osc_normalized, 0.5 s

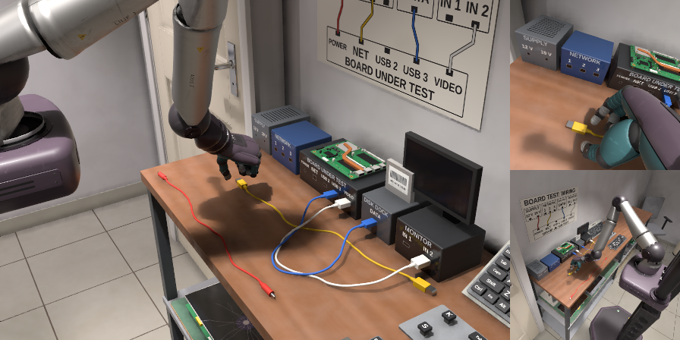R 493 124 51, 4 37 -93, 99 -10 0, 15, tips 15 26 125, 15 68 126, 7 43 74, -10 40 66, -22 39 60. Base. Camera 45 -872 637, 39 79 -47, 88 -47 -5

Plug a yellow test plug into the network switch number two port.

[0.000, 0.008, -0.002, 0.000, 0.000, 0.000, 0.61, -0.010, -0.027, 0.007, -0.006, 0.032, 0.006, 0.000, 0.000, 0.000, 0.000, 0.000, 0.000, 0.000, 0.000, 0.000, 0.000, 0.000, 0.000]
